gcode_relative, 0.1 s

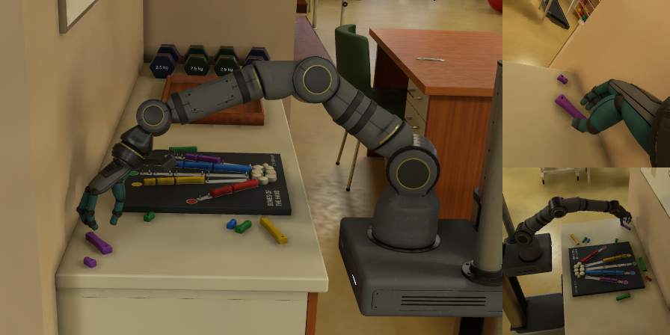R 658 98 44, 6 4 -100, 82 57 7, 28, tips 13 19 104, 18 59 105, 3 59 105. Base. Camera 466 1422 658, -6 -93 -35, -100 5 4

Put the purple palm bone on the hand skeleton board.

G91 G1 X3.7 Y1.7 Z-2.7 A-0.1 B-0.2 C-0.3 S27.3
M100 (thumb) 0.0 2.1 0.0
